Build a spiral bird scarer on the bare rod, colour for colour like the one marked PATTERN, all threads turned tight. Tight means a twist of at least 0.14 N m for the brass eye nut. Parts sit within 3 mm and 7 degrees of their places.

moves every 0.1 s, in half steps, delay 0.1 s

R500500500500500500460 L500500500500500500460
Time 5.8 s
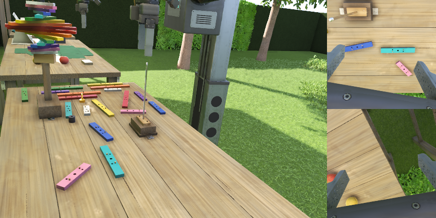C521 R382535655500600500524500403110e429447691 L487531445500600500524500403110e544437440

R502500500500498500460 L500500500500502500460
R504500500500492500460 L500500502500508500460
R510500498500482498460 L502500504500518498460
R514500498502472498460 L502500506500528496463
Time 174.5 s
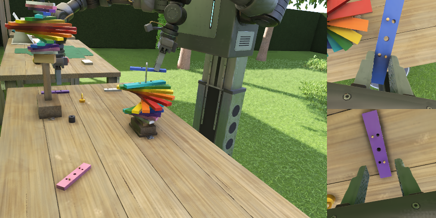C521 R379594556500600500455500589042e406492600 L496555507475597497487500599023e501459459

L484430434500428500500e556408482
L482436434500430500500e554424476
L480450434500434500500
L478462434500442500500
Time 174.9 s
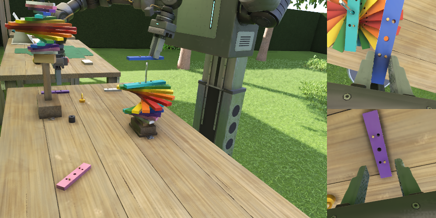C521 R379594556500600500455500589042e406492600 L492540492480597484437500577023e514440452

L482480442500452500500
L484490452500462500500
L490498466498474500500
L494502480498484500500
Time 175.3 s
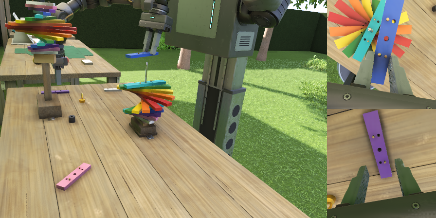C521 R379594556500600500455500589042e406492600 L488538482485597479418500557023e517440447

hold
hold
hold
R510508506 L516506490
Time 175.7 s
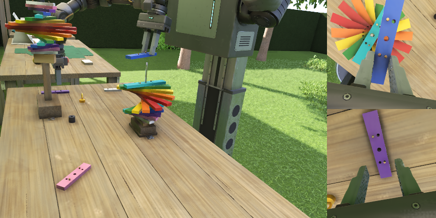C521 R379594556500600500455500589042e406492600 L488538481486597478416500554023e517440447

R520516510 L530510480
R522524512 L528514482
R518528508 L516516490
R510532504 L506520498500498500500
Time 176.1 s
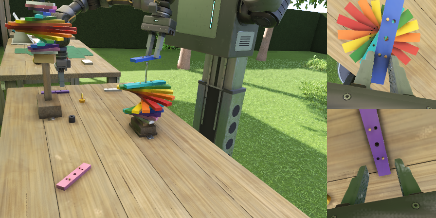C521 R382599558500600500455500589042e407494602 L493541478486597478416500555023e517441444

R504532502 L500524500
R500526500 L498538500
R500520500 L500552500
R502512500 L502558500e472542506
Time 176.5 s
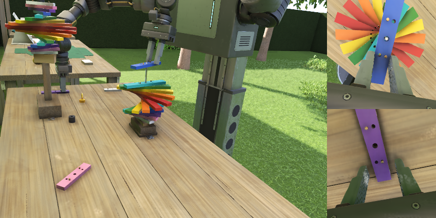C521 R383604558500600500455500589042e407498601 L492548478486597478416500554023e513447444

R502508500 L500554500e474540506
R500506500 L500546500e478536504
R500504500500500500460 L500536502e482532502
R500502500500500500460 L502524500e490520502
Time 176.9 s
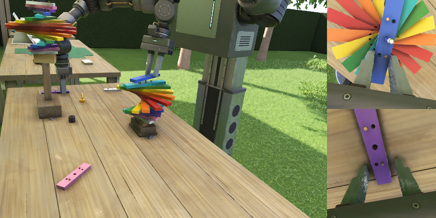C521 R383606558500600500455500589040e407498600 L492558478486597478416500554023e509455445

R500498500500500500460 L502512500500500500519
R500498500
L500500500
hold
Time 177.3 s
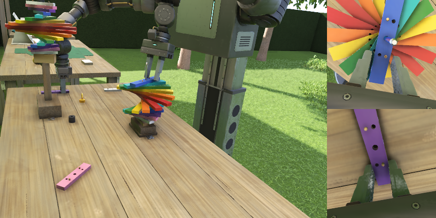C521 R383606558500600500455500589024e407499600 L493559478486597478416500554042e508456445

hold
hold
R500490500 L502490500
R500478500 L500478498
R502458500 L498460492
